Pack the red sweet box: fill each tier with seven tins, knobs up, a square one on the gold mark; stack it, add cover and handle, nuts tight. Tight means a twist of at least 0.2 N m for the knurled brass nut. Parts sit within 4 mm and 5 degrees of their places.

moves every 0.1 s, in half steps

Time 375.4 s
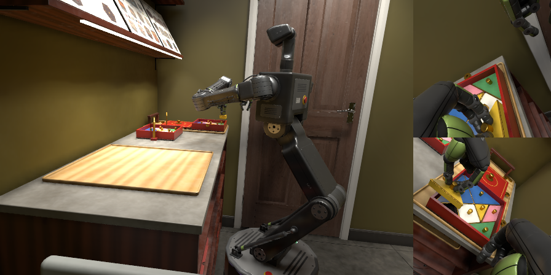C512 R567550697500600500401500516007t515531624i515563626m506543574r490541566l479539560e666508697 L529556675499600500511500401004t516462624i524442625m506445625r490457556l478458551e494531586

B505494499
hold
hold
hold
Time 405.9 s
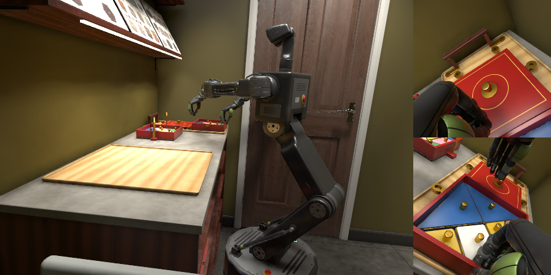C512 R534574694491599489402493517001t516540624i520556625m505556625r487556622l473554608e637515708 L480562696502599511599500484000t515452621i520446626m504450624r488450619l473449609e508516607

R500498498
hold
R502494498
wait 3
Rt503529486i500485493m500492496r501496498 L501498496
R499498496t501513496i500493498m500497499r500498499 L504500497t504482491i500516493m500503498r500497501l499497500
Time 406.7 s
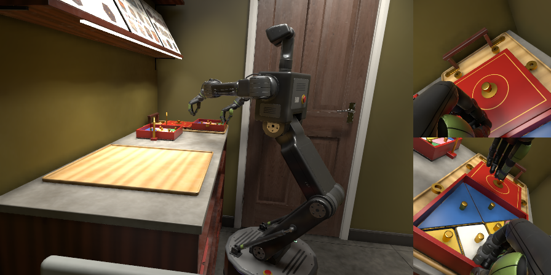C512 R534574694491599489402493517001t516540624i521556625m505556625r488556622l473554608e637515708 L480562696502599511599500484000t515452621i520446626m504450624r488450619l473449609e508516607

R499498496500500500500t500499500i500501500m500501500r500501500l500501500 L504504499t502500499i501502498m500494500r500491502l499493500
Rt500497500i499503500m500503500r500503500l500503500 L506506499t500516503i501491500m500488501r500490501l499489500
Rt500496500i499505500m500505500r500505500l500505500 L506508499500502500500t500519503i501490500m500491501r500491501l500487500
Rt500490500i500509500m500510500r500509500l499509501 L506508499m500490502r500491501
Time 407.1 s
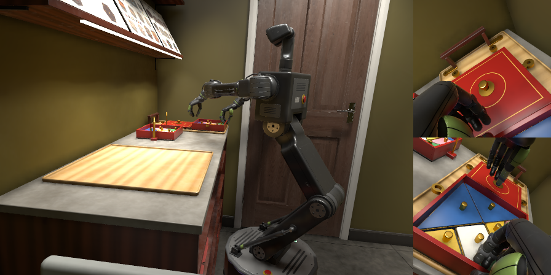C512 R534574694491599489402493517009t516536624i520560625m505560625r488560622l473558608e637515708 L481564697502599511599500484014t515467624i521438625m504440624r488439621l472436609e509517607

Ri500507500m500506500r500507500l499509501 L504508499i500495500l500494500
R502498498i501504500l500508501 L502508500
Rt500498500m499500500 L502512498
L501514496
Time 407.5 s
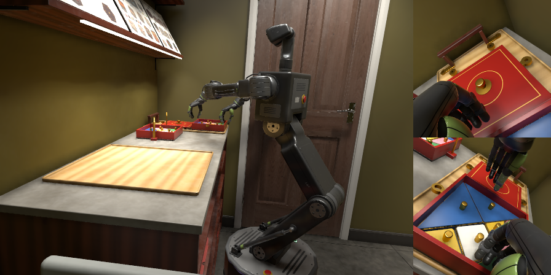C512 R534574694491599489402493517022t516528624i521565625m504565625r488566622l473567609e637515708 L482567697502599511599500484022t515472624i521435625m504435625r488434622l472432609e509518608

R499500496l500501500 L501518496
R499502496 L501520496
R502502498500502500500 L501520496
R502502498 L499516496
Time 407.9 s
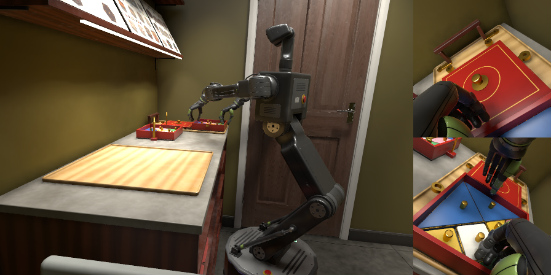C512 R534575694491599488402494518022t516528624i521565625m504565625r488566622l473568609e637515708 L482572697502599511599500484022t515472624i521435625m504435625r488434622l472432609e510521608

R502502498 L499514496
R499502496 L501512496
R499502496502502500500 L501512496
L501510496
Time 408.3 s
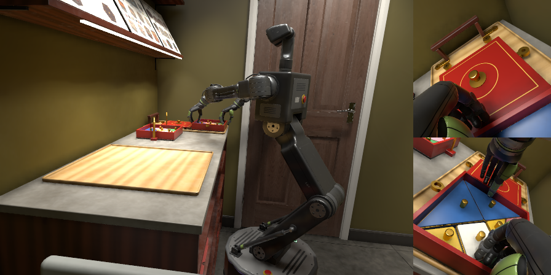C512 R534575694491599489402494519022t516528624i521565625m504565625r488566622l473568609e637516708 L482575697502599511599500484022t515472624i521435625m504435625r488434622l472432609e510522608

R501500496 L499506496
L499504496
hold
hold
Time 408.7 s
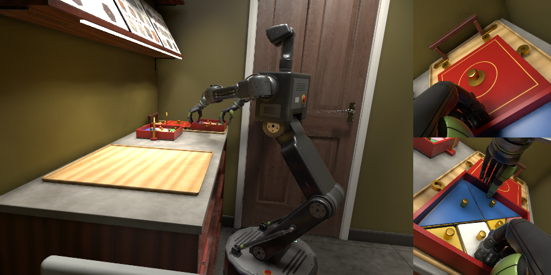C512 R534576694491599489402494519022t516528624i521565625m504565625r488566622l473568609e637516708 L481576697502599511599500484022t515472624i521435625m504435625r488434622l472432609e510523608

hold
Rt499505500i500496500m500496500r500495500l500495500 Lt500494500i500504500m500505500r500506500l500505500
hold
Rt500505500i500495500m500496500r500495500l500494500 Li500505500m500506500r500506500l500505500
Rt500505500i500495500m500496500r500495500l500494500 Lt500495500i500505500m500506500r500506500l500505500
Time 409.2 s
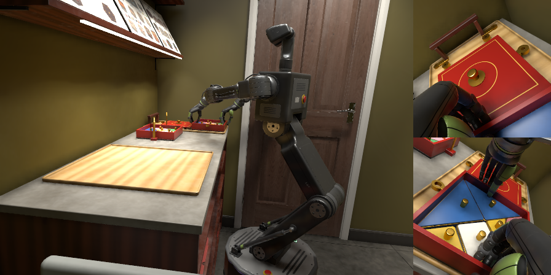C512 R534576694491599489402494519013t515533624i521561625m504561625r488561622l473562609e637516708 L481576697502599511599500484012t515466624i521439625m504440626r488440622l472438609e510523608

Rt500504500i500495500m500496500r500495500l500494500 Li500505500m500506500r500506500l500505500
Rt500505500i500495500m500496500r500495500l500494500 Lt500496500i500505500m500506500r500506500l500505500
Rt500505500i500495500m500496500r500497500l500494500 Lt500495500i500505500m500501499r500501499l500505500
Rt500505500i500499500m500495500r500500499l500500499 L504498497t499500500i500505500l500505500
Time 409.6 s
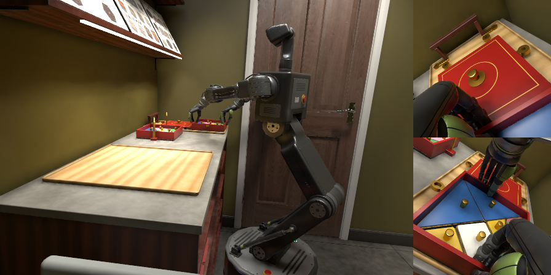C512 R534576694491599489402493519005t515537625i521556626m504557625r487557622l472556610e637516708 L481576697502599511599500484005t515464625i521444626m504444626r488444622l472444609e510523608

Rt500500499m500495500 Lt500498499i500503500m500502499r500502499l500505500
Rt501512496i499493498m500498499r500498499l501497499 Lt501487495i500506497m500506498r500502499l500503500
Rt503523490i499487495m501495497l500499500 Lt503475490i499512494m501509497r500503499l501502499
Rt504532485i499482492m501493495r501497499 Lt504468485i499516492m501510496r501504498l502503499
Rr501496499l501498499
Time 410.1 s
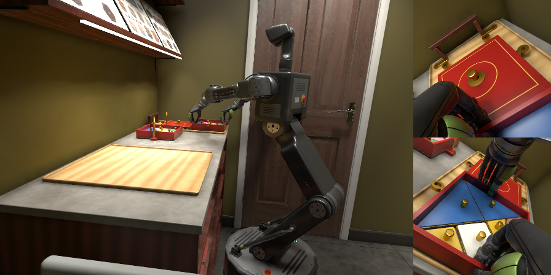C512 R534576694491599489402494519001t515539624i522555625m504556625r488556621l472557609e637516708 L481576697502599511599500483001t515462624i522446625m504445626r488445621l472446610e511523608

Rm500492496 Ll501502499
Rr500497499 Lr500503499l501503499
Rr500496499
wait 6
Rr501495498 L502496498
R501496496 L502494498
R501494496 L504492497
R501490496 L501488496
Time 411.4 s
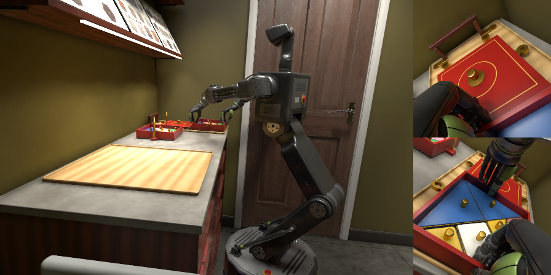C512 R535576694492599489402494519001t515539624i523555625m503555625r488555622l473556609e637516708 L481576697502599511599500483001t515462624i523446625m504446626r488445621l472446610e510523608

R499488496 L501484496
R499484496 L501482496
R501482496 L501482496l502503499
R501482496 L501482496
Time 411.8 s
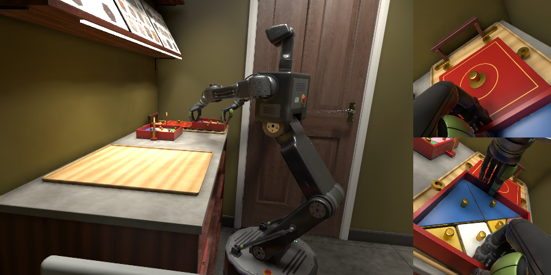C512 R535574694492599489402494519001t516539624i523555625m503555625r488555622l473556609e637515708 L481574697502599511599500483001t515462624i523446625m504446626r488445621l473446610e510522608

R501482496 L501484494
R499482496 L501484494
R499486496 L501486494
R499488496 L501488496
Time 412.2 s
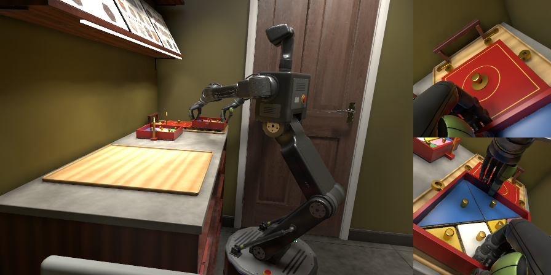C512 R535572693492599489402494519001t516539624i523555625m503555625r488555622l473556609e637514708 L481572697502599511599500483001t515462624i523446625m504446626r488445621l473446610e509521607

R501490496 L501490496
R501490496
R502490498
R500490498500502502500
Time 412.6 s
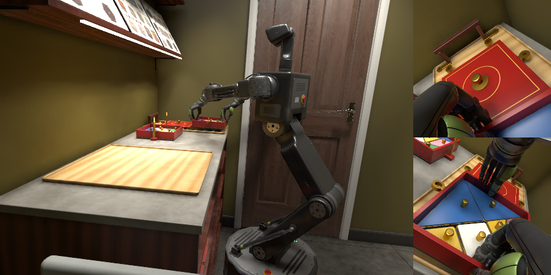C512 R535571693491599489402494519001t516539624i523555625m503555625r488555622l473556609e638514708 L481572697502599511599500483001t515462624i523446625m504446626r488445621l473446610e509521607

hold
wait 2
R501496496 Lt505469485i497516492
hold
R501494494 L503494493
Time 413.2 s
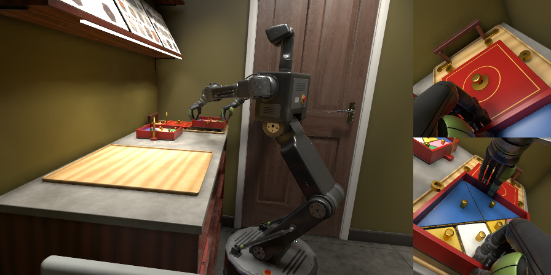C512 R534571693491599489402493519001t516539624i523555625m503555625r488555622l473556609e638514708 L481572697502599511599500483001t515462624i521446625m504446626r488445621l473446610e509521607

R501494492 L500492490
R498492488 L499492486i499515493
R497492486 L499494484
R497492484 L499494482
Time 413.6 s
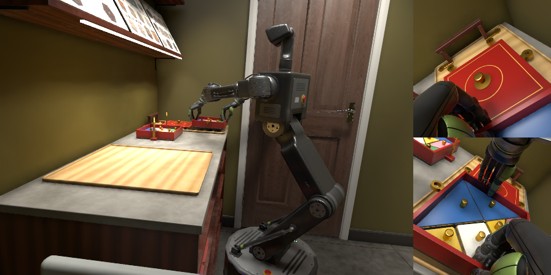C512 R534571692491599489402493519001t516539624i523555625m503555625r488555622l473556609e637514708 L481571695502599511599500483001t516462624i522446625m504446626r488445621l473446610e507521605

R499494482 L499494482
R498492480 L498492480
R498492478 L498490478e486494488
R496492476r500494497l501499500 L497490474500498500500e483494485
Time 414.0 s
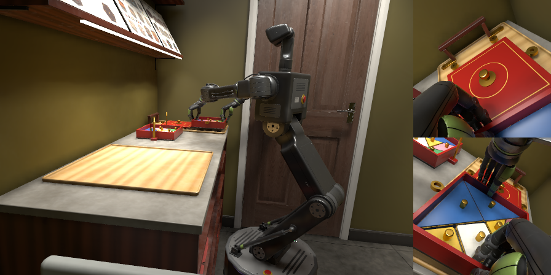C512 R534570688491599489402493519001t516539624i523555625m503555625r488555622l473556609e636514708 L480571692502599511599500483001t516462624i522446625m504446626r488445621l473446610e503522602

R495494474 L497492474e485498484
R497494474500500500500 L497494474e485502484
R497494474 L497492474500498500500e485500484
R497494474 L499494474r500502500l501504498
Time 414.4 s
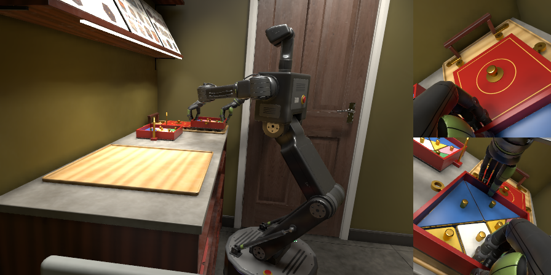C512 R533570683491599489402493519001t516539624i523554625m503555625r487555621l473556609e634515709 L480571687502599511599500483001t516462624i522446625m504446626r488445621l473446610e499522598

R496492476 L497492474
R498494476 L497494474
R498496476e486496501 L499494474i498516493r501503499l502503499
R498494476 L499494474
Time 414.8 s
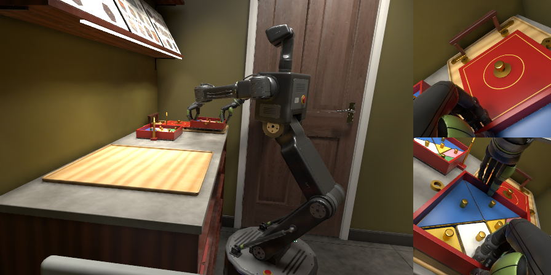C512 R532570679491599489402493519001t515538624i523554625m503555625r487555621l473556609e631515709 L479570682501599511599500484001t516462624i523446625m504446626r487445622l473446609e495522593

R497494474 L497494474500498500500
R497494474 L497494474i494518491
R495494472500500500500 L497494472
R495494472 L497494470
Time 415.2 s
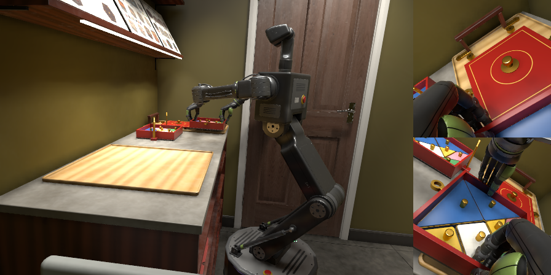C512 R531570674491599489402493519001t515538624i523554625m503555625r487555621l473556609e629516709 L478570677501599511599500484001t516462624i520446625m504446626r488445622l473446609e492523588

R497496470 L497494470500498500500t505469485i499514493l501503499
R497494470t504530486l499498499 L496494468i501513494
R497494470 L496496468
R496496468 L496496468
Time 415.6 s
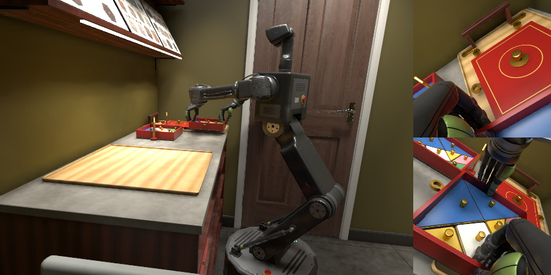C512 R530570668491599489402493518001t516538624i523554625m503555625r487555621l473556609e625517709 L477570671501599511599501484001t516462624i520446625m504446626r488445622l473446609e489523583

R494496469 L496494468
R494496469500500500500 L496494466i499514494l500503499
R496494468 L498494468500496500500e489496476
R496494468 L498496468e489496476
